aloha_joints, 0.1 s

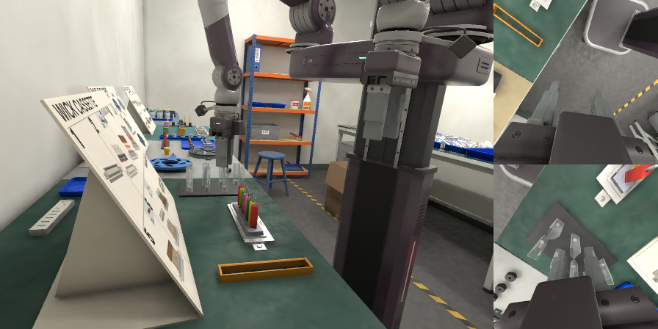R joints 5 64 12 120 0 -16 -127, 322 -211 92, -1 0 -100, 84 54 0, 27. L joints 1 -1 60 117 -1 4 -85, 268 191 232, 0 0 -100, -100 -8 0, 50. Torso joints 889. Base. Camera 746 456 284, -58 -78 -24, -81 59 6
[0.012, -0.015, 1.044, 2.041, -0.016, 0.069, -1.483, 0.53, 0.087, 1.119, 0.214, 2.091, -0.005, -0.277, -2.220, 0.29, 0.889, 0.000, 0.000, 0.000]

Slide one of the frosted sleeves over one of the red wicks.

[0.012, -0.015, 1.045, 2.042, -0.016, 0.068, -1.484, 0.53, 0.086, 1.160, 0.222, 2.056, -0.005, -0.295, -2.219, 0.29, 0.889, 0.000, 0.000, 0.000]
